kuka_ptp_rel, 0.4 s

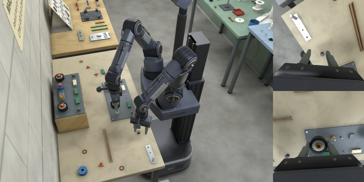R joints -50 51 -9 89 -10 55 50, 397 108 86, 0 -1 -100, 0 -100 1, 57. L joints -18 4 -42 128 -26 42 53, 298 346 89, 2 3 -100, 85 -53 0, 52. Torso joints 530. Camera 551 1184 1304, -18 -68 -71, -97 26 0

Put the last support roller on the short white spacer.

R: PTP_REL {A1 -0.76, A2 1.04, A3 0.20, A4 0.02, A5 0.13, A6 -0.84, A7 1.03}
R: GRIP(47.2)
L: PTP_REL {A1 8.40, A2 1.19, A3 -5.24, A4 -5.42, A5 7.54, A6 0.30, A7 -3.55}
